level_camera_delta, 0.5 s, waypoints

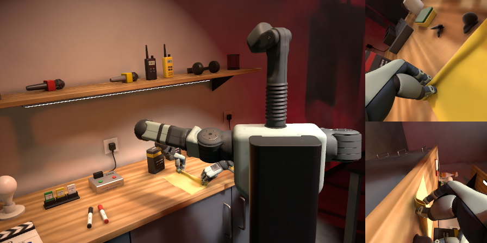R 70 637 1248, -46 83 31, -78 -21 -60, 0, tips 13 33 105, 14 48 106, 6 37 58, -8 35 50. L -47 635 1401, 0 100 0, -79 0 -61, 3, tips 12 -32 105, 18 -47 107, 3 -48 105, -11 -46 102. Camera 1514, -1 25 97, 100 6 0

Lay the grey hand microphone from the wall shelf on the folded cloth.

R515495515500500500513t500489500i499509499m500500504r500499505 L515495515500500500519t500510499i500491498m500491500r500489500
